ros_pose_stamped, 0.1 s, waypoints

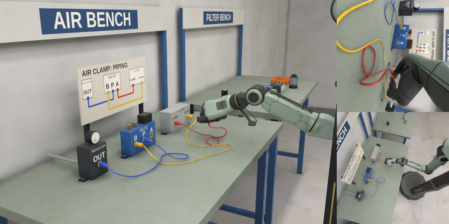R 406 389 71, 81 14 -57, -14 99 4, 2, tips 22 40 128, 24 69 131, 8 54 76, -13 51 67. Base. Camera -975 743 500, 96 -13 -26, -14 -99 -2
pose: {position: {x: 0.4061, y: 0.3887, z: 0.0712}, orientation: {x: -0.051, y: 0.883, z: 0.050, w: 0.463}}
gripper: {position: 0.0020}
thumb: {thumb_x: 0.0221, thumb_y: 0.0402, thumb_z: 0.1281}
index: {index_x: 0.0243, index_y: 0.0685, index_z: 0.1311}
middle: {middle_x: 0.0084, middle_y: 0.0540, middle_z: 0.0759}
ring: {ring_x: -0.0133, ring_y: 0.0512, ring_z: 0.0674}
base: {forward: 0.0000, left: 0.0000, turn_left: 0.000}

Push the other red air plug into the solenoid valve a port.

pose: {position: {x: 0.3533, y: 0.4985, z: 0.0802}, orientation: {x: -0.218, y: 0.859, z: 0.144, w: 0.440}}
gripper: {position: 0.0000}
thumb: {thumb_x: 0.0230, thumb_y: 0.0500, thumb_z: 0.1239}
index: {index_x: 0.0264, index_y: 0.0584, index_z: 0.1251}
middle: {middle_x: 0.0084, middle_y: 0.0540, middle_z: 0.0758}
ring: {ring_x: -0.0133, ring_y: 0.0510, ring_z: 0.0672}
base: {forward: 0.0002, left: 0.0000, turn_left: 0.000}
